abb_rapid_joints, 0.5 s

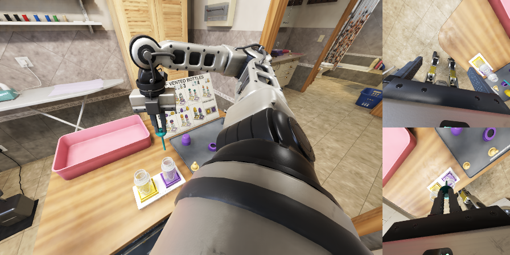R joints -48 100 65 129 -75 99 -74, 309 -313 254, 0 -1 -100, -84 -54 0, 12. L joints 113 22 -92 97 112 -94 76, 401 43 304, 0 0 -100, 0 -100 0, 110. Torso joints 482. Base. Head -63 39. Camera 79 -77 506, 36 -70 -62, -89 -45 0
T_ROB_R: MoveAbsJ [-48.1,100.0,65.0,129.3,-74.6,98.6,-73.5], vmax, fine, tool0;
T_ROB_R: g_MoveTo 12.5;
T_ROB_L: MoveAbsJ [112.7,22.2,-91.5,97.2,111.7,-94.3,75.7], vmax, fine, tool0;
T_ROB_L: g_MoveTo 110.0;
Set_torso [481.6];
Set_base [0.0,0.0,0.0];
Set_head [-63.0,38.6];

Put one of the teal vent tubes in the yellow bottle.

T_ROB_R: MoveAbsJ [-47.7,123.5,59.5,128.1,-68.3,81.8,-64.1], vmax, fine, tool0;
T_ROB_R: g_MoveTo 0.0;
T_ROB_L: MoveAbsJ [112.8,22.1,-91.4,97.2,111.8,-94.4,75.7], vmax, fine, tool0;
